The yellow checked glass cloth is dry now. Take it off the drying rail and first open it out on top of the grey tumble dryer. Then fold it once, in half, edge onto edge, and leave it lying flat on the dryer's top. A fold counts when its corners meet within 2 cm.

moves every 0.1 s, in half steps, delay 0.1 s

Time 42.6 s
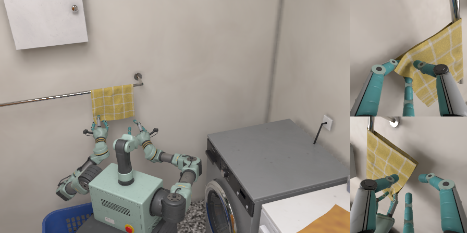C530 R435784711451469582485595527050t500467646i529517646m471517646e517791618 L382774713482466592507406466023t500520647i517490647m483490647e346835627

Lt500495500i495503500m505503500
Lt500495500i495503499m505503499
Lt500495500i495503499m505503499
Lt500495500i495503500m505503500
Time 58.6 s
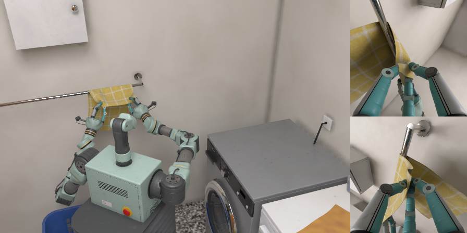C530 R431744716443470576475595518000t500494647i509503650m500507647e515755619 L393739692528439574478421443000t500508648i504495647m494496648e350823608

R592444474496530486500e562396472 L566460510474536514500
R592442474494530486500 L566456506476534514500
R592440472494528488500 L570450498476534514500
R590436470494526492500 L574444490480528512500
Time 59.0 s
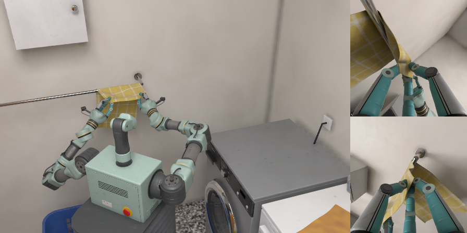C530 R449735712456477587487597520000t500494647i509502650m500506647e528738615 L407733695551455573475411462000t500508648i504495647m494496648e334804618

R590432468494522494500 L578438484486522512500e482386574
R584432468492520498500 L576436478490514510500
R576436470492516498500 L570438474492510508500e504398566
R566442470494514498500i462482467 L564442472494508508500e506402558
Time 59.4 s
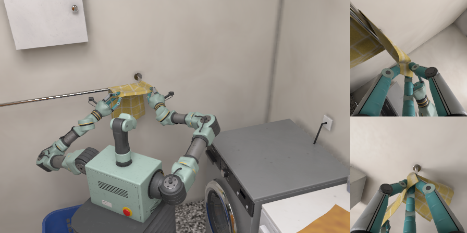C530 R465724707468482593494598517000t500494647i509502650m500506647e536722607 L420724693564466569477406475000t500508648i504495647m494496648e330784631

R560444472494514498500 L558444472494508506500e522422558
R560444472494514498500 L556444472494508506500e548456568
R562442472494514498500 L560442470494508506500e576480582
R570440468494514500500 L570438466494510508500e592476590
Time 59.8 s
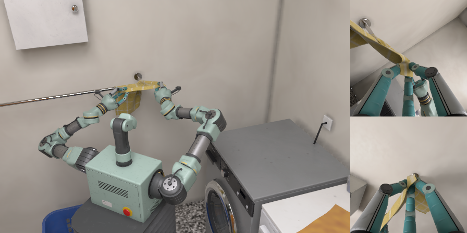C530 R476715703476486596496599514000t500494647i509501650m500506647e541711598 L430715689568472567480404480000t500508648i504495647m494496648e333770641

R578438464492516500500 L582434460494512510500e602456591
R588438458492518498500 L590432454492512510500e602432585
R594440454492520498500 L598436449492512510500e606420577
R600446449492522498500m529477470 L602444445494512508500e614428569
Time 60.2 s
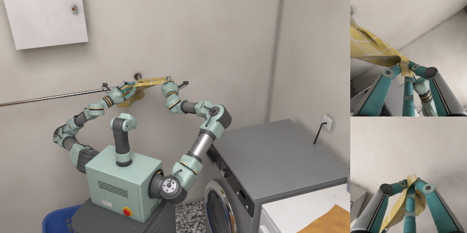C530 R488705697484490598498600510000t500494647i509501650m501506647e545700588 L443705684573478565484402486000t500508648i504495647m494496648e349764656

R606454447492522500500 L608452443496514506500
R610466445494524500500 L612462441498516504500
R614472443494524502500 L616468439500518504500
R618480441494526502500e530476424 L620476435500518504500
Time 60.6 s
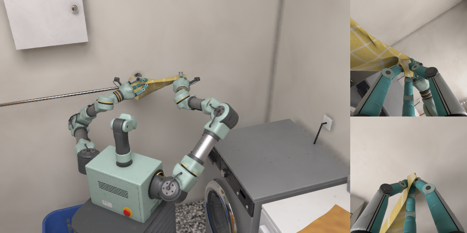C530 R504698690495494600500600506000t500494647i509501649m501507647e549692573 L458698677578483561487401490000t500508648i504495647m494496648e368752667

R620482439494526502500e530480422 L622480433500518504500e634466523
R622484437494526500500e530486424 L624482431500518504500e638470515
R622486437496524500500t500526482e530494424 L624484429498518504500e636474507
R622488437496524500500e532504428 L624484431498518502500
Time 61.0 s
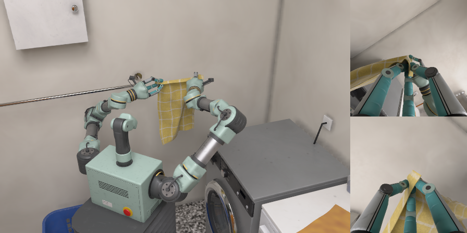C530 R524695680510497599499600503000t500495647i509501649m503507646e554688559 L479695667584486553488401493000t500508648i504495647m494496648e390745671

R622488437496524502500e538518436 L622482431498516502500
R622486439494526502500e548534444 L622484431500518502500
R622486439494526502500e546536448 L622484431500518502500
R620486439494526500500e540536450 L622484431500518502500
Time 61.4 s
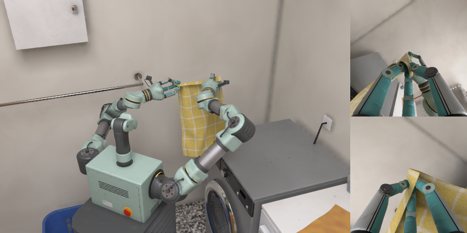C530 R548693668525500597499600500000t500495647i510500649m503507646e561690546 L502693655589489544490401495000t500508648i504495647m494496648e412740670

R618488439494526500500m526476472e536538452 L620484431500518502500
R616488439494524500500 L614486429500518502500
R612490439496524500500e532540460 L610488429498518502500
R608492437496522500500e532542460 L606492429500518502500
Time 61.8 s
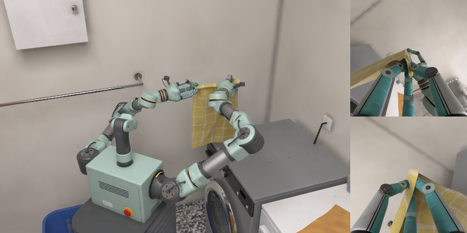C530 R568691658539504592498600497000t500495647i510500649m504507646e567696537 L524691645593492535492400497000t500508648i504495647m494496648e430737665

R604496435498518500500 L602494427500518500500
R600500435498514500500 L596498428502518498500
R596502436498512500500e530552456 L592500426500518496500
R592502434498512500500e528554460 L588502426500518496500
